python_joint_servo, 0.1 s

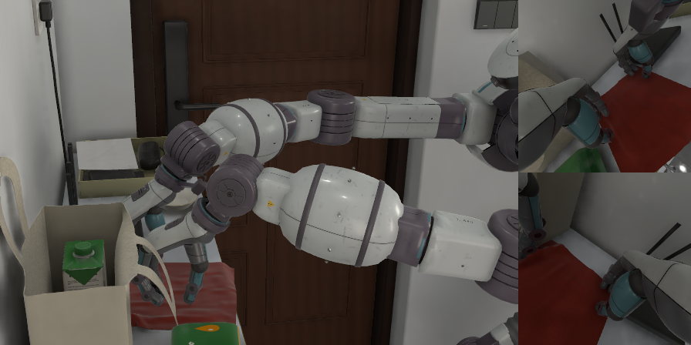R joints 130 0 -89 42 -112 67 -135, 1033 120 976, 0 0 -100, 100 3 0, 30, tips 21 32 153, 30 83 155, 6 84 155. L joints 129 43 -82 67 86 -64 5, 975 305 1012, -1 0 -100, -94 34 0, 30, tips 21 -33 153, 30 -83 154, 6 -83 154. Torso joints 313. Camera 1044 1404 1679, -18 -91 -37, -98 19 1
right.servo_j([2.264, -0.005, -1.551, 0.730, -1.963, 1.173, -2.361])
right.gripper.move(0.030)
right.move_thumb(0.021, 0.032, 0.153)
right.move_index(0.030, 0.083, 0.155)
right.move_middle(0.006, 0.084, 0.155)
left.servo_j([2.245, 0.750, -1.430, 1.174, 1.501, -1.125, 0.083])
left.gripper.move(0.030)
left.move_thumb(0.021, -0.033, 0.153)
left.move_index(0.030, -0.083, 0.154)
left.move_middle(0.006, -0.083, 0.154)
torso.move(0.313)

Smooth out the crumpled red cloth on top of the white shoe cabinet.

right.servo_j([2.259, -0.017, -1.544, 0.695, -1.953, 1.157, -2.402])
right.gripper.move(0.031)
right.move_index(0.030, 0.084, 0.154)
right.move_middle(0.006, 0.083, 0.155)
left.servo_j([2.245, 0.748, -1.430, 1.172, 1.502, -1.125, 0.082])
